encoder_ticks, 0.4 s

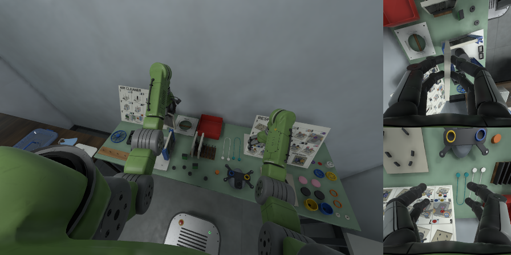R joints 6 15 36 59 125 142 29, 579 -246 210, 0 0 -100, 0 100 0, 78, tips 18 -47 146, 18 47 147, -18 47 147, -18 -47 147. L joints 11 22 54 41 106 164 81, 592 299 325, -2 0 -100, -97 23 2, 6, tips 18 11 146, 18 -11 146, -18 -10 146, -18 12 146. Torso joints 845. Base. Head 16 52. Camera 108 21 885, 59 17 -79, 27 -96 0
2113,2223,2459,2714,3466,3663,2377,78,18,-47,146,18,47,147,-18,47,147,-18,-47,147,2176,2298,2666,2516,3249,3915,2972,6,18,11,146,18,-11,146,-18,-10,146,-18,12,146,845,0,0,2048,2229,2636

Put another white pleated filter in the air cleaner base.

2113,2222,2459,2714,3465,3664,2376,78,18,-47,146,18,47,146,-18,47,146,-18,-47,146,2237,2400,2420,2644,3308,3848,3157,0,18,-9,135,18,18,129,-18,20,128,-18,-18,128,845,0,0,2048,2227,2636
